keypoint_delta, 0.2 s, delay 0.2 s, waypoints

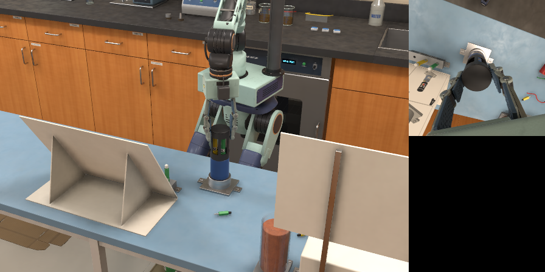R 43 700 1318, 0 100 0, 99 0 16, 56. Camera 1691, 0 48 88, 100 1 0

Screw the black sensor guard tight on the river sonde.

R500501500507500510492500491
